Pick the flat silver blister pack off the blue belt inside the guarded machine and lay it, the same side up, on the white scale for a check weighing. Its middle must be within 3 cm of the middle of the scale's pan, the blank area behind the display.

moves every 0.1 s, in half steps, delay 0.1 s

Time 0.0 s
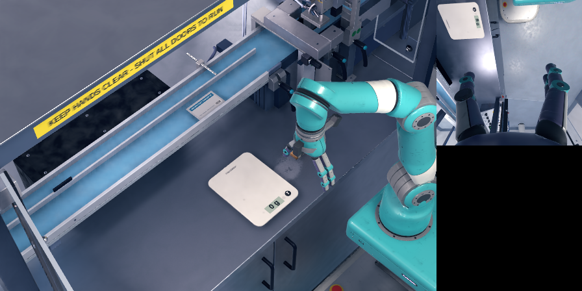C552 R526825486500600500569500428106t500437622i510562623m490562623e582797504

hold
R496504508502512502500
R488508522506532504500
R482514536510554508500
R474518548512570512500
R470522558510580516500
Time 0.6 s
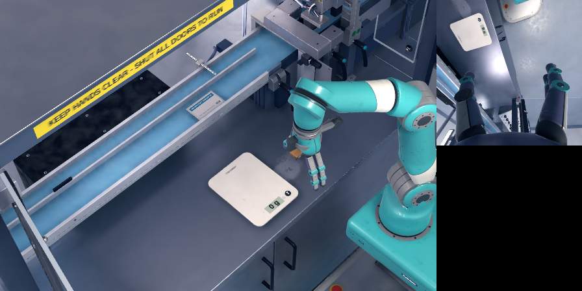C552 R523827491497600506545506411106t500437622i510562623m490562623e583797504

R466526566510584518500
R464528570508584520500
R462528572506582522500
R462526572504582524500
R462526570504580526500
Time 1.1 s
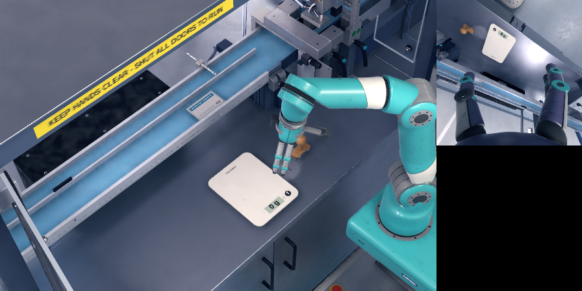C552 R513835512488597519462514409106t500437622i510562623m490562623e583797507

R462528570502580528500
R462528570500578530500
R462528570498578534500
R462528570498578534500
R460530570494576536500
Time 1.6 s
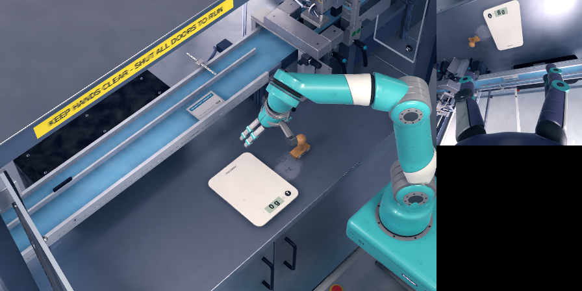C552 R503843531480593531409494459106t500437622i510562623m490562623e579798509

R460530570492574538500
R460528570490574538500
R460530570490574540500
R458530570488572540500
R460530568486570542500
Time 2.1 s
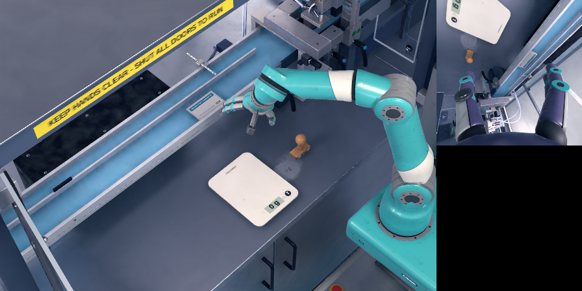C552 R492851551473588539412461527106t500436622i510562623m490562623e572800513

R458532568484570544500
R458532568482570544500
R458532566480568546500
R458534566480566548500
R458536566478566548500
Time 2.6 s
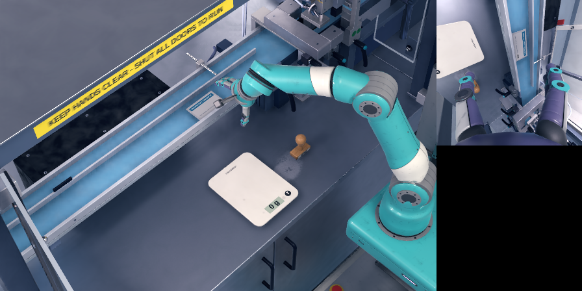C552 R482859567465583544460445573106t500436622i510562623m490562623e564803519

R456538564476564548500
R456540560474564548500
R460538554472562550500
R464536546472558548500
R468536538474552544500
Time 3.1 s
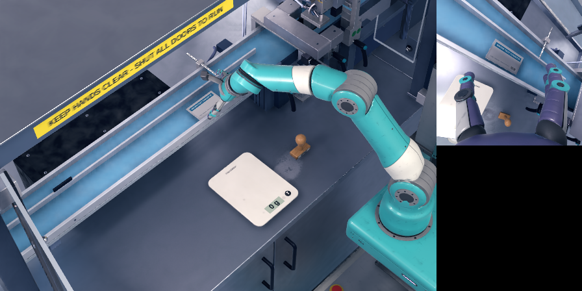C552 R471870585457576548538467586106t500436622i510562623m490562623e553812528

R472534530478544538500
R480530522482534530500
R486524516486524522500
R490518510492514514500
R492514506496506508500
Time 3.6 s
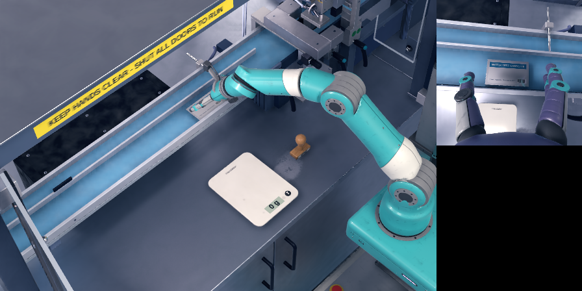C552 R466877590452572550567493574106t500436622i510562623m490562623e548817532

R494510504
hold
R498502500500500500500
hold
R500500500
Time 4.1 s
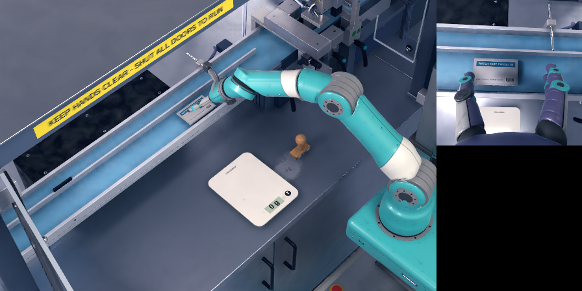C552 R465879591452572550567494574106t500436622i510562623m490562623e548818533

hold
R500500500
R482502484
R458502464
R450504458
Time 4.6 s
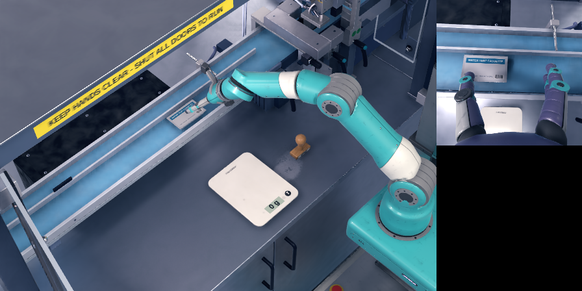C552 R462879589452572550567494574106t500436622i510562623m490562623e547819532

R460504464
R472506476
R482508484
R488508490
R494508494
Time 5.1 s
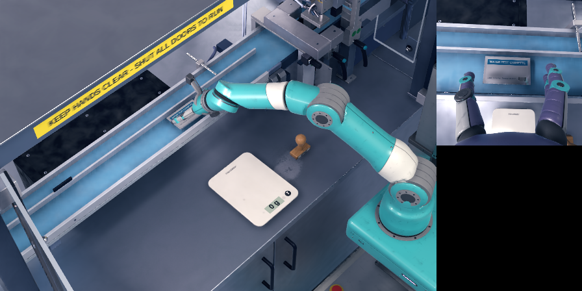C552 R453880582452572550567494574106t500436622i510562623m490562623e540824529

R498506498
hold
hold
R490510512
R480522520
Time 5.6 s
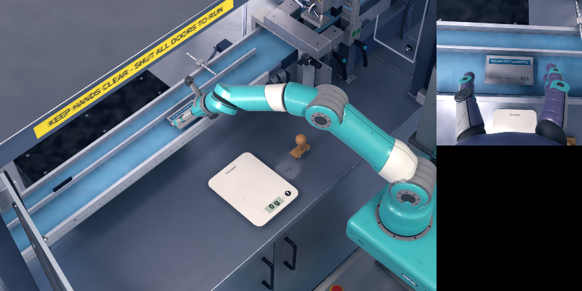C552 R452882582452572550567494574106t500436622i510562623m490562623e539826530

R480530520
R488530512
R496524506
R498518502
R498512500
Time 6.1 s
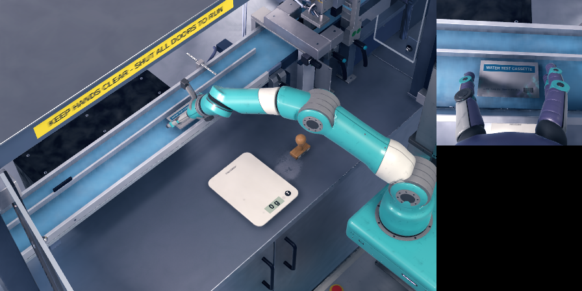C552 R449889585452572550567494574106t500436622i510562623m490562623e536831532

hold
hold
Rt500504500i500496500m500496500
Rt500512500i500488500m500488500
Rt500509501i500495501m500495501
Rt500504501i500498501m500498501
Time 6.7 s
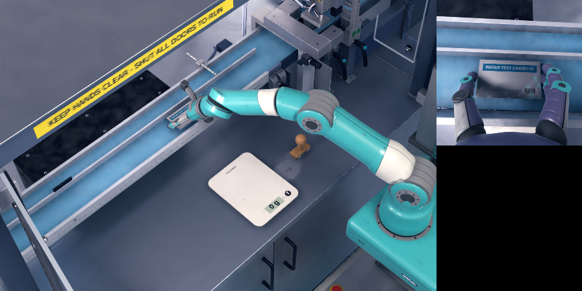C552 R449890585452572550567494574097t500444623i510555624m490555624e535832532

Rt500503501i500499500m500497501
Ri500497500m500494501
hold
Rt500504501i500498501m500494501
Ri500498500
R500496500
R502484500
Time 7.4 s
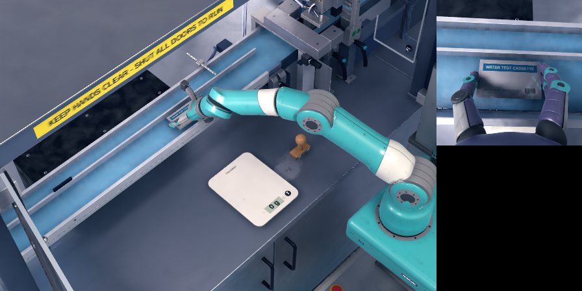C552 R449889585452572550567494574094t500445623i510551625m490555624e535832532

R504468498t500505501
R512456492500490500500i500499500m500494501
R520450484500478500500
R530456476500470500500
R536468472500466498500
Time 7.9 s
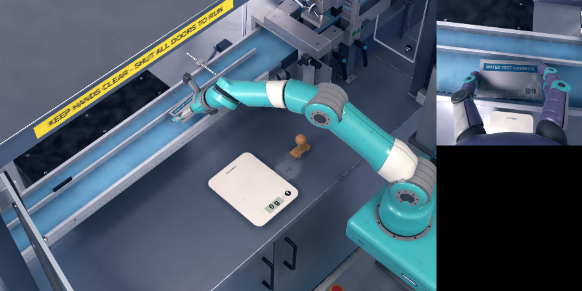C552 R453879582445572543557494582093t500446623i510550624m490555623e542822531

R536482472500466498500
R534490474498470500500t500505500m500492501
R530494478498474500500
R526496482500476500500
R524498482500476498500
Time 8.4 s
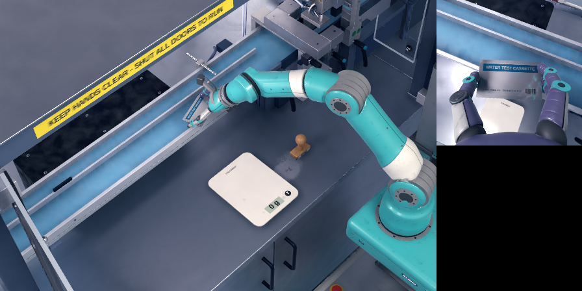C552 R461875575436572528535494594093t500446623i510550624m490555623e551814530

R524500482500474498500
R524502480498474500500
R526502480498474500500
R530504478500472500500
R532508476500468500500
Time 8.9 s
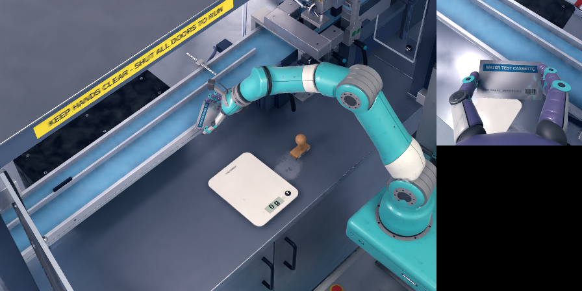C552 R468876569431572511510494599092t500446622i510550624m490555623e558809530

R536512472500466498500
R540516470500464498500
R544526466500464500500
R548538464500468500500
R554556462500480500500
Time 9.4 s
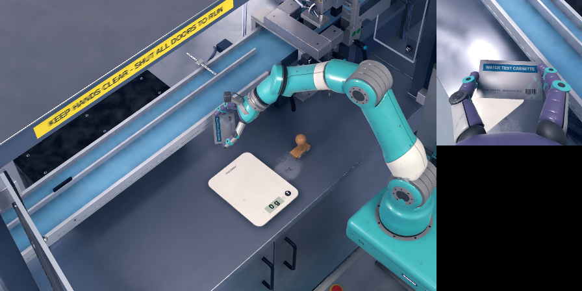C552 R478881561431572492482494598092t500446622i510550624m490555623e562807531

R554572460
R546584468
R536590478
R524596486
R516598492
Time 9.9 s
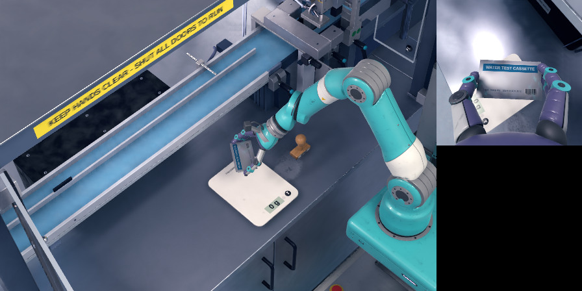C552 R490904552431572487476494597092t500446622i510550624m490555623e559810535

R510590496
R506578498
R502560498
R500544500
R500532500
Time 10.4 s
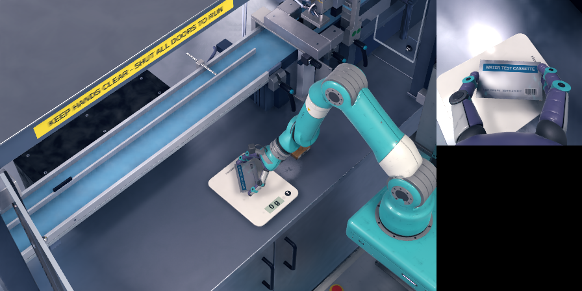C552 R491923551432572487476494597092t500446622i510550624m490555623e550822543

R500522500
R500510500
hold
R500500500
hold
Rt500504501m500495501
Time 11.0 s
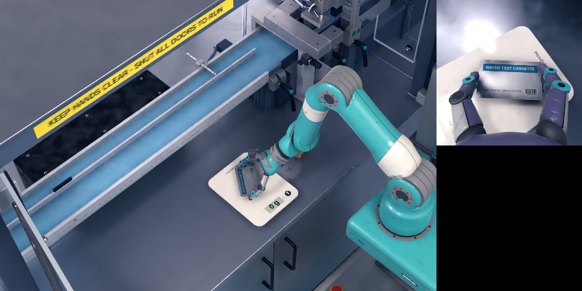C552 R491926551432572488476494597092t500446622i510550624m490555623e548824544

Rt500501500m500498500
Rt500499500i500501500m500501500
Rt500498500i500503500m500502500
Rt500497500i500504500m500503500
Rt500496500i500505500m500504500
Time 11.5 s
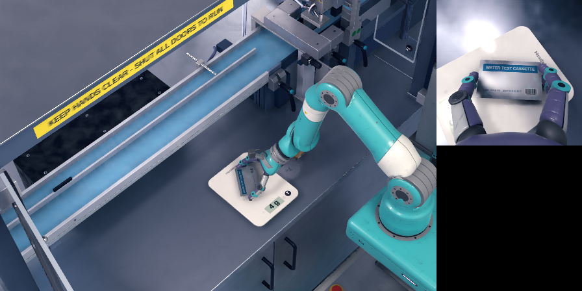C552 R491926551432572488476494597096t500444622i510551624m490557623e548824544

Rt500493500i500508500m500505501
Ri500508499
hold
hold
R500498500
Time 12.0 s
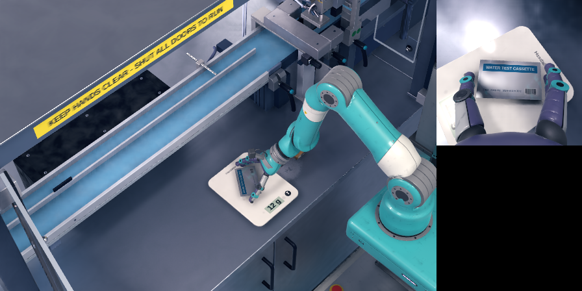C552 R491926551432572488476494597106t500436622i510561624m490563623e548824544

R504490500i500501500
R510478502
R518460504
R528444506
R536430508
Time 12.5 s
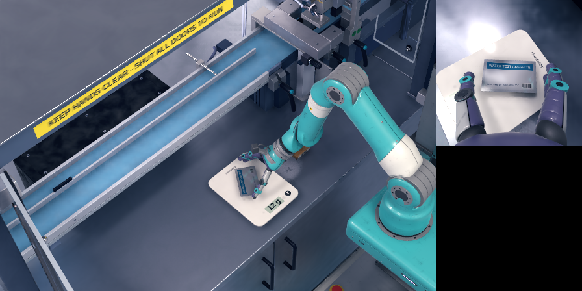C552 R494920552432572488476494597106t500436622i510563623m490563623e552820543

R540426508
R538436508
R530452506
R516474502
R504492500
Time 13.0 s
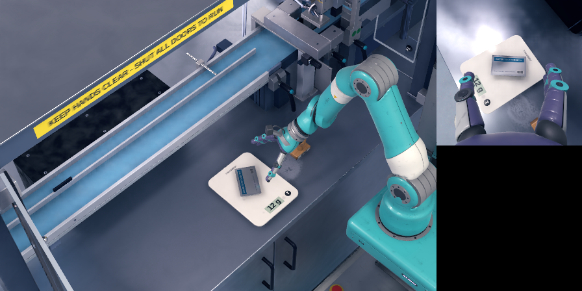C552 R504904554431572488476493597106t500436622i510563623m490563623e566808536

hold
hold
hold
hold
hold
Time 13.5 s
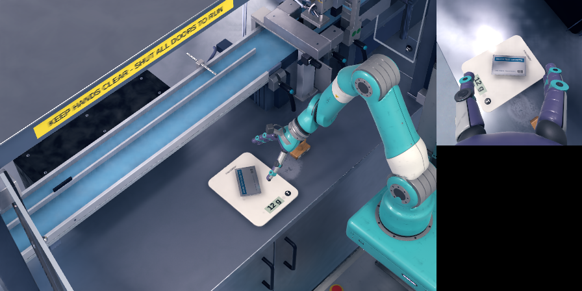C552 R504903554432572488476494597106t500436622i510563623m490563623e567807535

hold
hold
hold
hold
hold
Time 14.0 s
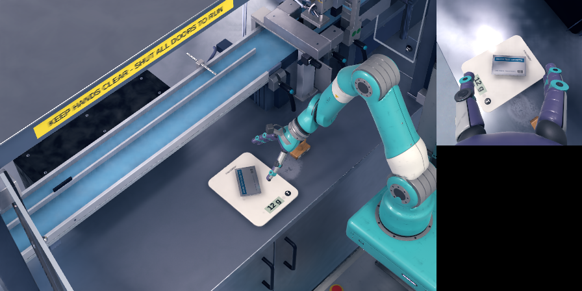C552 R504903554432572488476494597106t500436622i510563623m490563623e567807535

done
